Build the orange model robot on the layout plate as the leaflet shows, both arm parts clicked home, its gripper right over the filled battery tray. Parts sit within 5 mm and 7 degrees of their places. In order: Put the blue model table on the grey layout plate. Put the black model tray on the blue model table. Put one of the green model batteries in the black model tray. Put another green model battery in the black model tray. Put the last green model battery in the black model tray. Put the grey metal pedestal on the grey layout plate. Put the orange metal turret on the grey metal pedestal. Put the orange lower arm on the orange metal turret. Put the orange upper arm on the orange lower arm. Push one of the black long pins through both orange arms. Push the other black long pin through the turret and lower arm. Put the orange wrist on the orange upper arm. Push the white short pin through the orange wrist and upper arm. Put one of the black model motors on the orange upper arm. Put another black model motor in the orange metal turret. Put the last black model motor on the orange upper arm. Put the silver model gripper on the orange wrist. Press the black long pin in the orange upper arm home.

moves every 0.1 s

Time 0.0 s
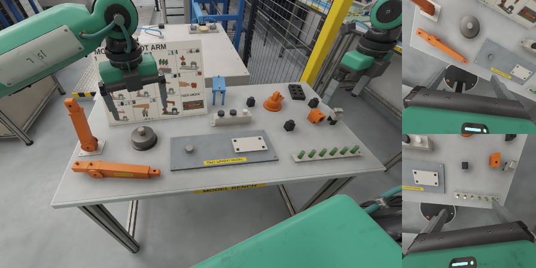C546 R598580361500600500592500538110e640514278 L459577343500600500592500538110e384546293 E477546

R500499498 L499499499
R500496498 L499497499
R499490499e500492503 L500490498e501492501
R499481499e500483503 L500482498e501483501
R500474498e500478502 L499475498e501477501
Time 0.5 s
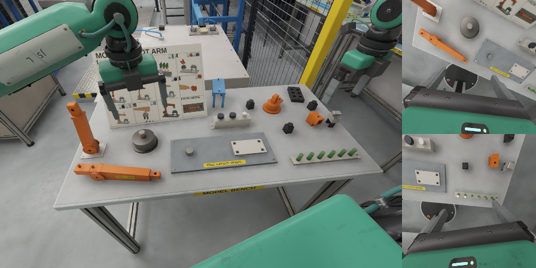C546 R598579361500600500592500538110e640515278 L459576343500600500592500538110e384547293 E477546

R500471498e500478502 L499472498e502476501
R499472499e500478502 L499472499e502475501
R499476499e500479503 L500476499e501477501
R500478499e500479503 L500478499e501479501
R500481498e500480503 L500482498e500481501
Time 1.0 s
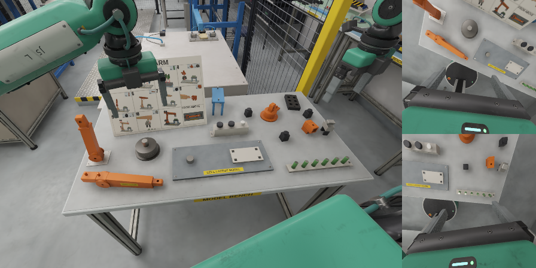C546 R598578361500600500592500538110e640515278 L459575343500600500592500538110e385546293 E477546

R499488498e500485503 L499488498e500487500
hold
hold
R500499499
hold
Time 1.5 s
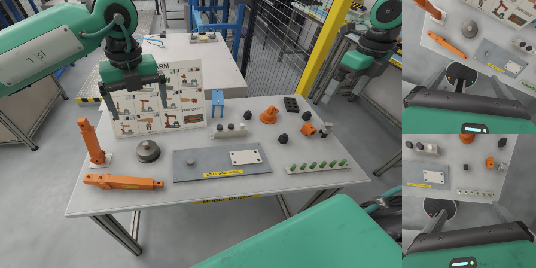C546 R598580361500600500592500538110e640514278 L459576343500600500592500538110e384546293 E477546

hold
B501498497
B504493487
B508485473
B512478459
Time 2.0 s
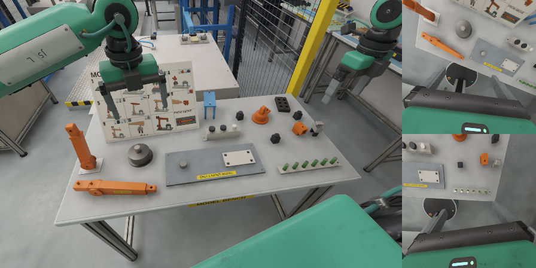C546 R598579361500600500592500538110e640514280 L460576343500600500592500538110e384546291 E477546

B516471447
B519465437
B520461430
B520460427
B521459426
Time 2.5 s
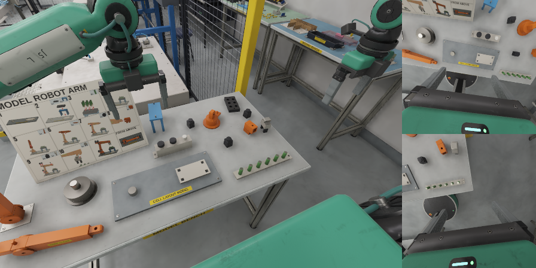C546 R598580361500600500592500538110e637514280 L460576343500600500592500538110e381546288 E477546

B520460427
B519463433
B517468441
B514474452
B510481465
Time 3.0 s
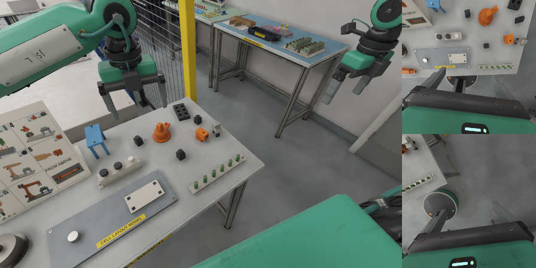C546 R597580360500600500592501538110e638514278 L459576342500600499592501538110e382546290 E477546

B506489479
hold
hold
hold
hold
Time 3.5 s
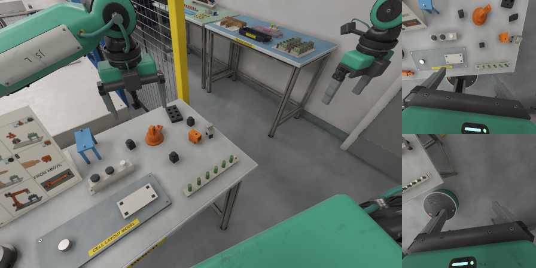C546 R598579361500600500592500538110e641514279 L459576343500600500592500538110e384546293 E477546

hold
hold
hold
L498499498
hold
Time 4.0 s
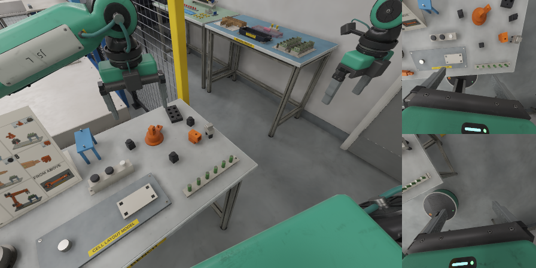C546 R598579361500600500592500538110e640514278 L459576343500600500592500538110e384546293 E477546

hold
E501500
E514502
E541506
E576511
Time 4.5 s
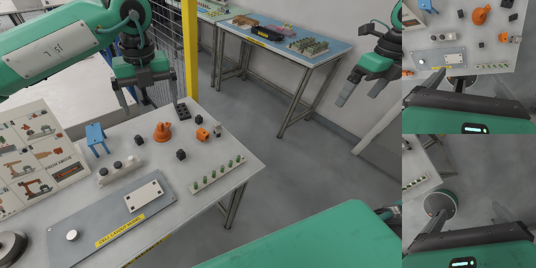C547 R609579351500600500595500530110e644514265 L470576346500600500595500530110e390545303 E482547

E604515
E618516
E612516
E587512
E552507
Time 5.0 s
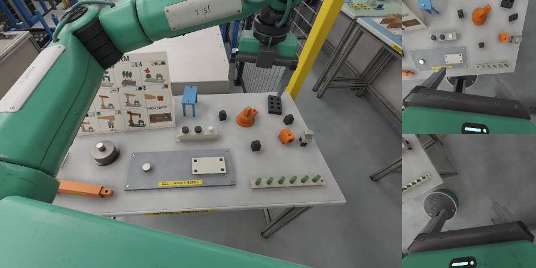C551 R656578276500600500597500476110e641512184 L534575344500600500597500475110e445544349 E514552

hold
hold
hold
hold
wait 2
R498508497 L493504505e494494500
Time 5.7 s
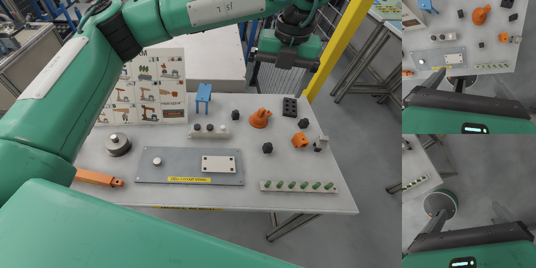C552 R658577268500600500596500470110e639512177 L540574342500600500596500470110e451544352 E517552

R498520496 L486511513500500500470e483491501
R498533494 L479518524499499501500e476489501
R497542492 L474522532498498502500e475496501
R496548492 L474525538495496503500e481511502
R495548493 L477527541492495503500e487518502
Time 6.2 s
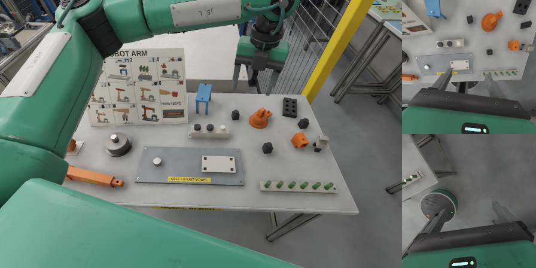C552 R658596265500600500596500470110e641516177 L530585356497600496596502473080e440542353 E517552

R496541494 L479528543492496502500
R497533495 L479527543495498501500
R496523498501500500500 L478527542497498501500
R494516503501500501472 L476528543497498501500
R491510516501500502500 L476528543
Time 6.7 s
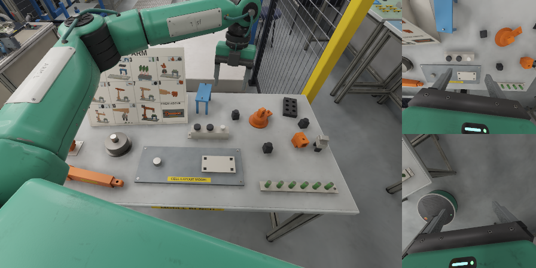C552 R656613264499600501596501471100e643520179 L519600379494599485598502478080e436551353 E517552

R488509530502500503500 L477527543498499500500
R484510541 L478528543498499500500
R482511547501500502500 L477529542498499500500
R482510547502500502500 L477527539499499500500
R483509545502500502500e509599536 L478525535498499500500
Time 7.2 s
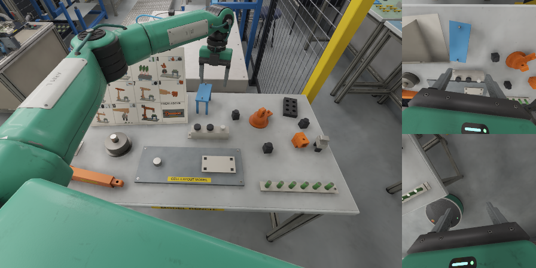C552 R648619285494600503595506471082e654552190 L507615402495598480598501480080e438558353 E517552

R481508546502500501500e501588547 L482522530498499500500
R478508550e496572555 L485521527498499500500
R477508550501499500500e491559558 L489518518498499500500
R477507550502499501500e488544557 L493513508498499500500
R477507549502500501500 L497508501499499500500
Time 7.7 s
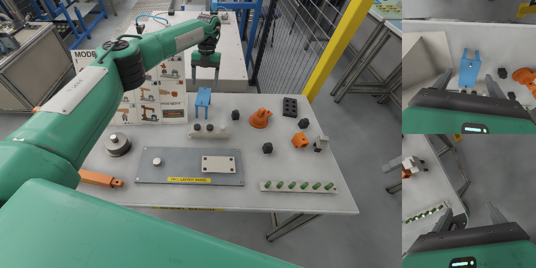C552 R638624311492600505595509472082e651588217 L501626414495597475598500482080e449564351 E517552

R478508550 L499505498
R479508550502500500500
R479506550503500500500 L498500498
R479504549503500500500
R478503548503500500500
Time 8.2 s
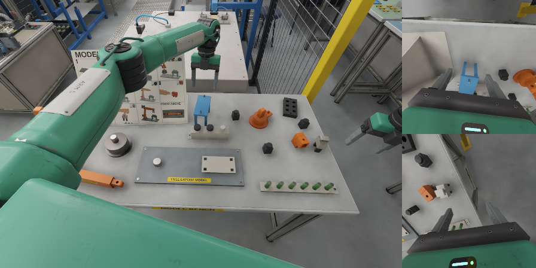C552 R627628338491599508595511472082e642599244 L501628414495597475598500483080e449565351 E517552

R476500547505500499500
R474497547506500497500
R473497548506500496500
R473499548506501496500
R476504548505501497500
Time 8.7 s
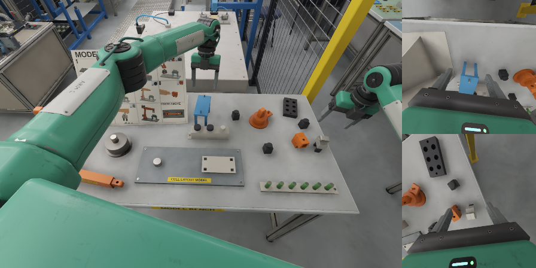C552 R614628364495599516596509472082e631600267 L501628414495597475598500483080e449565351 E517552

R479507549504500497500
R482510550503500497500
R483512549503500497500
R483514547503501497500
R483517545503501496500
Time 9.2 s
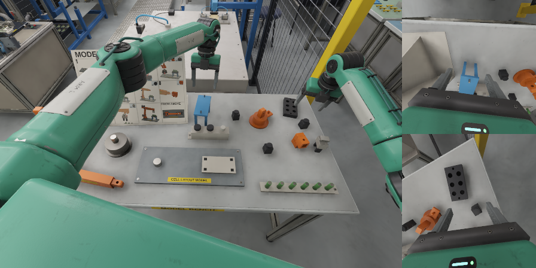C552 R604634391500598521596506472082e613596288 L501628413495597475598500483080e449565351 E517552

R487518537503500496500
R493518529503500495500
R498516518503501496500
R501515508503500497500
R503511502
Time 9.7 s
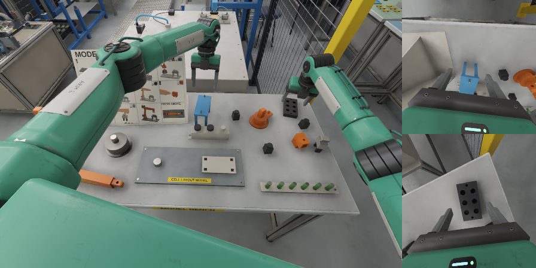C552 R600643405507597524596500472082e600592298 L501628413495597475598500483080e449565351 E517552

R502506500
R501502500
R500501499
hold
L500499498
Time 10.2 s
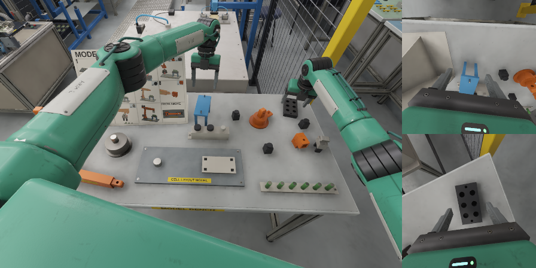C552 R600645406507597525596500472082e599593298 L501628413495597475598500483080e449565351 E517552

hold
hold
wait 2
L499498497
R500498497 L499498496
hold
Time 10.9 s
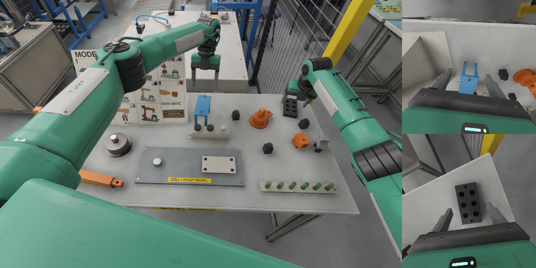C552 R600645405507597525596500472082e599593298 L501628413495597475598500483080e448564351 E517552

L499498497
hold
hold
R499498498 L502496491502500500500
L504494482504500501500
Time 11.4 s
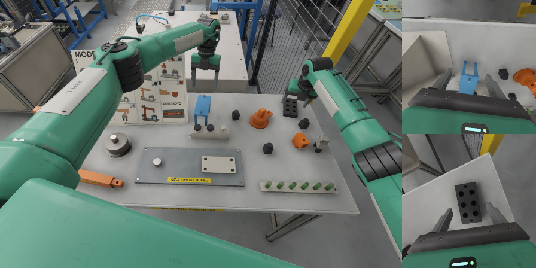C552 R600645405507597525596500472082e600593297 L501627412495597475598500483080e446564351 E517552

L504491472508500502500
L504490465511499502500
L499491464511499498500
L493494468509500495500
L489499475508500494500
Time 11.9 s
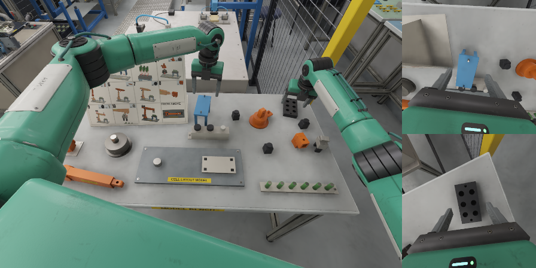C552 R600645405507597525596500472082e600593298 L501623396496600493599503484080e423561351 E517552

L490505481506500496500
L494509489504500498500
L498510496
L500508499
L501505499
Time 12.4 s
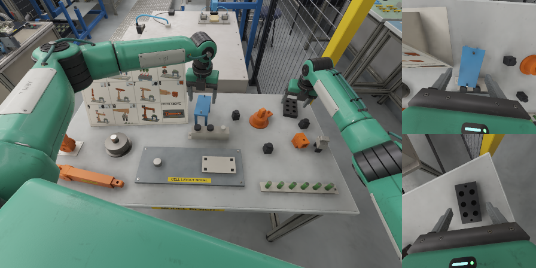C552 R600645405507597525596500472082e600593298 L499628391500600500599500484080e415563349 E517552

hold
L500500499
hold
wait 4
L501499499
hold
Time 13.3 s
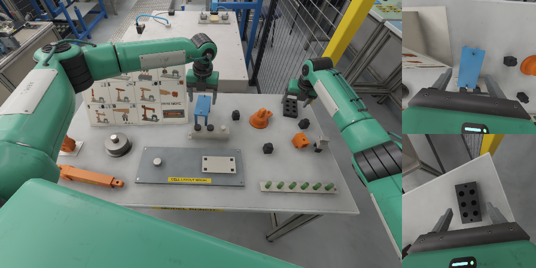C552 R600645405507597525596500472082e600593298 L499629391500600500599500484080e416564349 E517552

hold
hold
R501508501 L501508500
R502516504 L502517501501500500500
R501519504500501500500 L501520501
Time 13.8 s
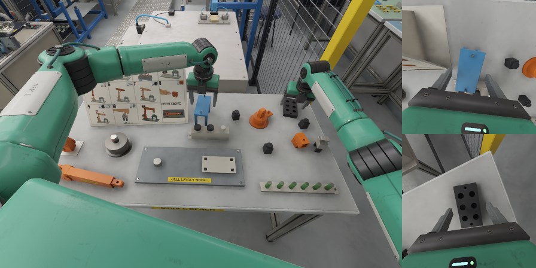C552 R601650407507597525596500472082e597593299 L500633392500600500599500484080e417566349 E517552

R501514503 L501516499
R501509501 L500510499
R500504499 L500505499
hold
hold
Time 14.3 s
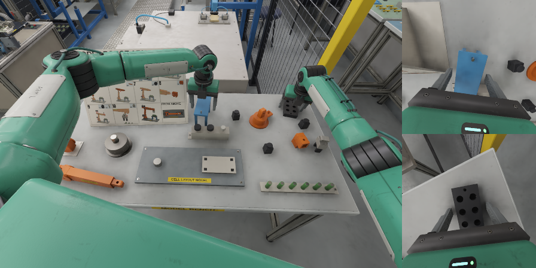C552 R601654408507597525596500471082e594593300 L500638392500600500599500484080e417568349 E517552

R500499498500500500460 L500499499500499500460
R500499498500500500460 L500499499500499500460
R500498498500500500460 L500499498500500500460
R500498498500500500460 L500499498500500500490
R500498498500500500490 L500499499500500500490
R499498498500500500490 L500499499500500500490
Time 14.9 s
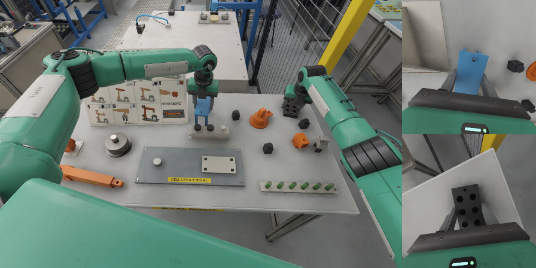C552 R601654408507597525596500471058e594592301 L500638392500600500599500484055e417568349 E517552

R499498498500500500490
hold
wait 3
L500489499500503500500
L500479499501506500500
L502468501501510500500
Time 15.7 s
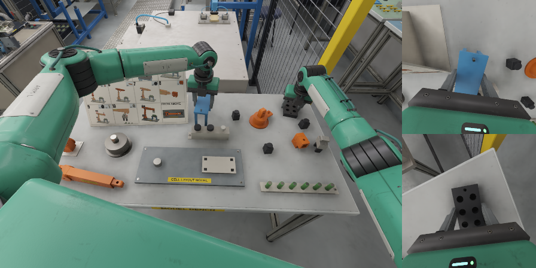C552 R601654408507597525596500471058e594592301 L500634392500600501598500480055e417566349 E517552

L503463501501515501500
L506462499501518501500
L507466495501519501500
L506471488501519500500
L506476480501519500500
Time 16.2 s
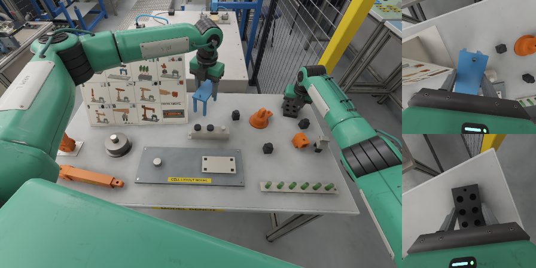C552 R601654408507597525596500471058e594592301 L502616390500600503587501450055e417558350 E517552

L506482469500520500500
L507487460500520500500e496492500
L506493452500519500500
L505497448499519500500
L505502446498519500500
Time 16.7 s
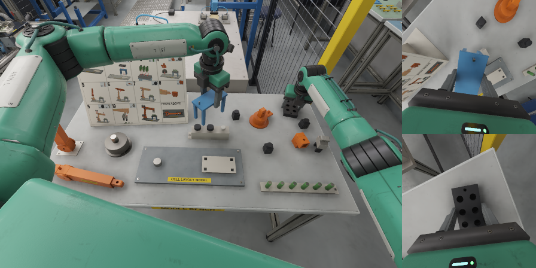C552 R601654408507597524596500471058e594592301 L505611369501600503563502423055e413554349 E517552

L506506446499519500500
L508510450499519500500
L509513454499519500500
L510516459499520501500
L510517464499519501500
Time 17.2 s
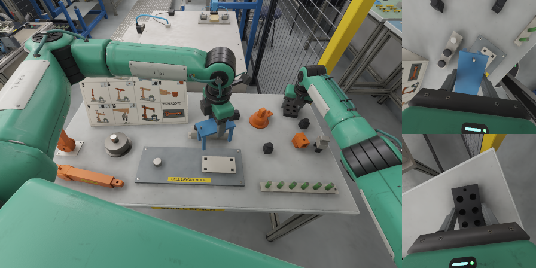C552 R601654408507597524596500471058e594592301 L509617344501600501532501405055e416558350 E517552

L509518470499519500500
L507518474499518500500
L505516481499516500500
L503513488500513500500
L501511494500509500500
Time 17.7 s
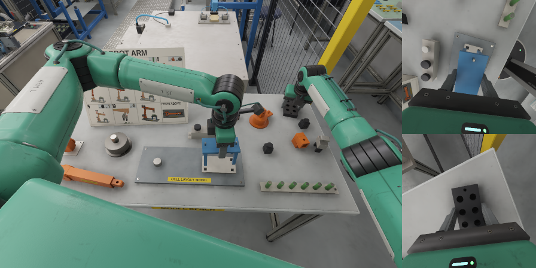C552 R601654408507597525596500471058e594592301 L513626333501600500502500400055e422563351 E517552

L500509497500505500500
L500506499
L500504498500501500500
L500502498
hold
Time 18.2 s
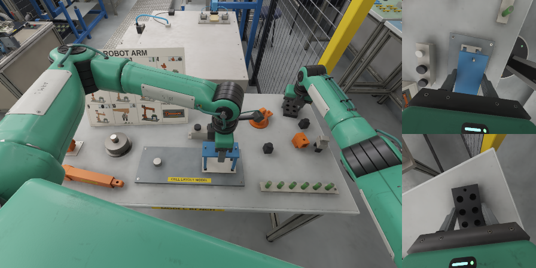C552 R601654408507597525596500471058e594592301 L513630332501600499496499400055e422565351 E517552

hold
L500499499
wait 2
L500503500
L501508500
L501510500
L500508500e502502500
